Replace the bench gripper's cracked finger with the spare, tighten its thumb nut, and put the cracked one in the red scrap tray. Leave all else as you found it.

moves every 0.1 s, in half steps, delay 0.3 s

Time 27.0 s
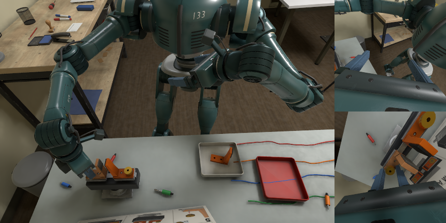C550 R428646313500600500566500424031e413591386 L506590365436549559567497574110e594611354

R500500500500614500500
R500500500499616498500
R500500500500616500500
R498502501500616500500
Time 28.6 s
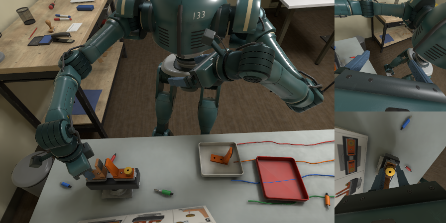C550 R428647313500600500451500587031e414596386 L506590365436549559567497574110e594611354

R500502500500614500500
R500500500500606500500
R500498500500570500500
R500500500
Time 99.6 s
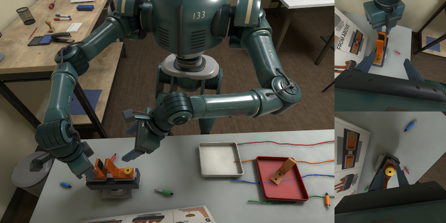C550 R428647313500600500425500566031e413592386 L461624324430571500499499600080e570601345

R500500500500386500500
R500500500501386502500
R500500500501384502500
R500500500500384500500
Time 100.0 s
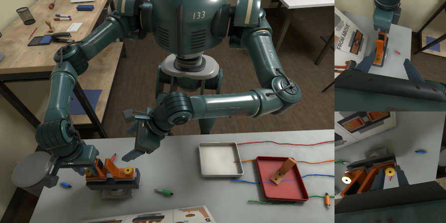C550 R428647313500600500400500499031e413591386 L461624324430571500499499600080e570601345

R500500500500384500500
R500500500500386500500
R500500500500386500500
R500500500500386500500
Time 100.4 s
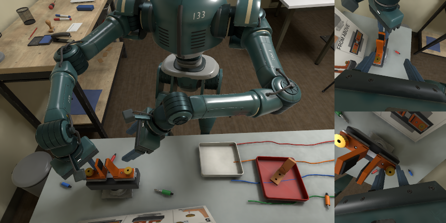C550 R428647313500600500442500418031e413590386 L461624324430571500499499600080e570601345

R500500500501386502500
R500500500501384502500
R500498500500384500500
R500498500500386500500
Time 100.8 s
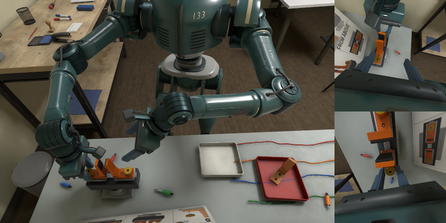C550 R428647313500600500511500401031e413590387 L461624324430571500499499600080e570601345

R500500500500392500500
R500500500500430500500
R500500500
R500500500501496502500
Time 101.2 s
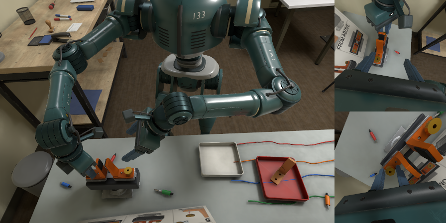C550 R428647313500600500581500442031e413590387 L461624324430571500499499600080e570601345

R500500500501500502469
R500500500500500500500
hold
hold
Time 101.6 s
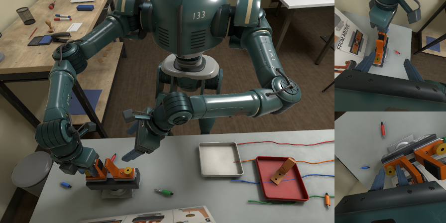C550 R428647313500600500598500479031e413589386 L461624324430571500499499600080e570601345

R500500500500508500500
R500500500500546500500
R500500500500590500500
R500500500500610500500
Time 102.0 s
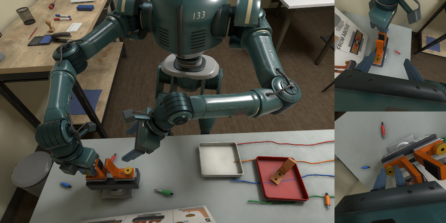C550 R428647313500600500598500480023e413589386 L461624324430571500499499600080e570601345

R500500500499614498500
R500500500499616498500
R500500500500616500500
R500502500500616500500
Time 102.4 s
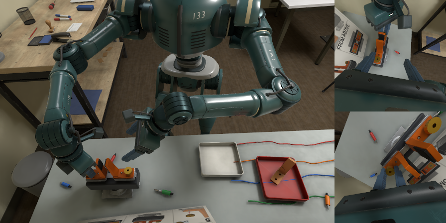C550 R428647313500600500581500441023e413590386 L461624324430571500499499600080e570601345

R500502500499614498500
R500502500499614498500
R500502500500616500500
R500502500500616500500
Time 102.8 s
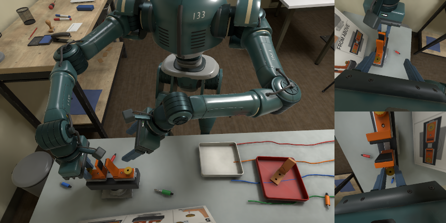C550 R428647313500600501510501401023e413590386 L461624324430571500499499600080e570601345

R500502500500614500500
R500502500500616500500
R500502500500616500500
R500502500500616500500
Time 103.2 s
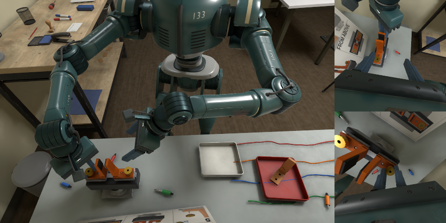C550 R428647313500600500433501426023e413591386 L461624324430571500499499600080e570601345

R500502500500614500500
R500502500500614500500
R500502500500616500500
R500502500500616500500
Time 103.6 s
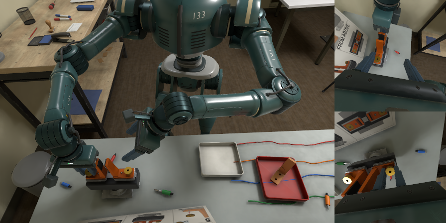C550 R428647313500600500400500500023e413591386 L461624324430571500499499600080e570601345

R500502500500614500500
R500502500500616500500
R500502500500616500500
R500502500500616500500
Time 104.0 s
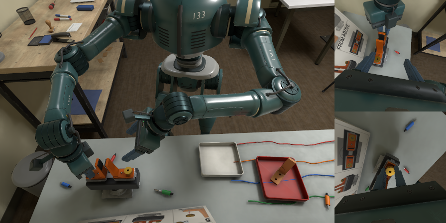C550 R428647313500600500433500574023e413592386 L461624324430571500499499600080e570601345

R500502500500616500500
R500502500500616500500
R500502500500608500500
R500502500500568500500
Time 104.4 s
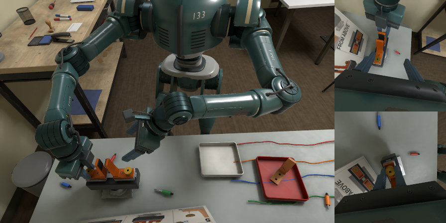C550 R428647313500600501521499598023e413592386 L461624324430571500499499600080e570601345

hold
R500502500500504500500
hold
hold
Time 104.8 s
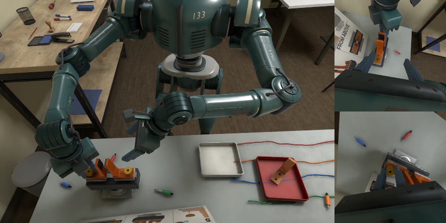C550 R428647313500600501578500563023e414593386 L461624324430571500499499600080e570601345

R500502500500500500510
R500502500500500500508
hold
hold
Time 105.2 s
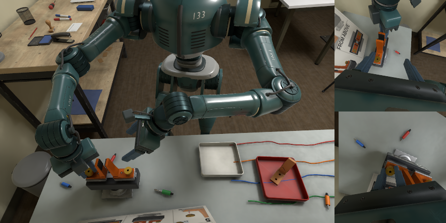C550 R428647313500600501581500559023e414593386 L461624324430571500499499600080e570601345

R500498500498492501500
R500498500500452500500
R500498500500410500500
R500500500500388500500
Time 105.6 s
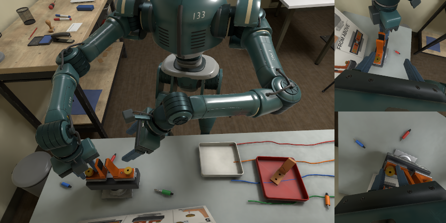C550 R428647313500600501581499559031e414593386 L461624324430571500499499600080e570601345

R500500500500386500500
R500500500500386500500
R500500500500386500500
R500500500500386500500
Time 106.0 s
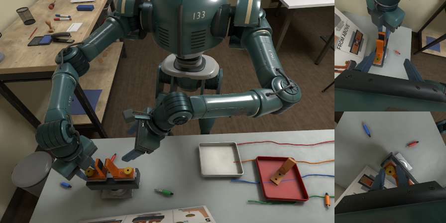C550 R428647313500600500539500592031e413593386 L461624324430571500499499600080e570601345

R500500500500384500500
R500500500500384500500
R499500498498384501500
R499498498498386501500
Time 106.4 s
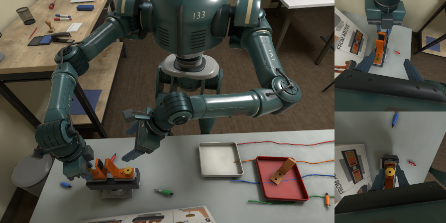C550 R428647313500600500468500595031e413592386 L461624324430571500499499600080e570601345

R500500500500384500500
R501500502500384500500
R500500500500384500500
R500500500501384502500
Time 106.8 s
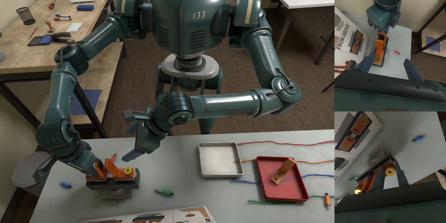C550 R428647313500600500405500530031e413591387 L461624324430571500499499600080e570601345

R500500500501386502500
R500500500500386500500
R500500500500384500500
R500500500500384500500
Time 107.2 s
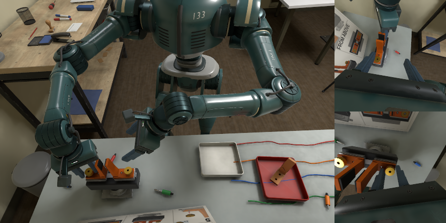C550 R428647313500600500414500449031e413591386 L461624324430571500499499600080e570601345

R500500500500384500500
R500500500500386500500
R500500500501386502500
R500500500501386502500
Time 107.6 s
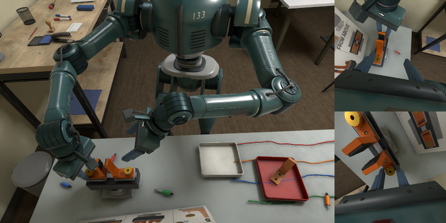C550 R428647313500600500470500405031e413590386 L461624324430571500499499600080e570601345

R500500500500386500500
R500500500500384500500
R500500500500392500500
R502500499500432500500
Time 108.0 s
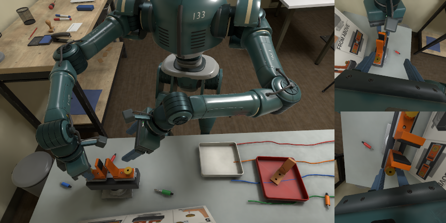C550 R428647313500600500551500414031e413590386 L461624324430571500499499600080e570601345

R500500500500474500500
hold
R500500500500500500469
hold
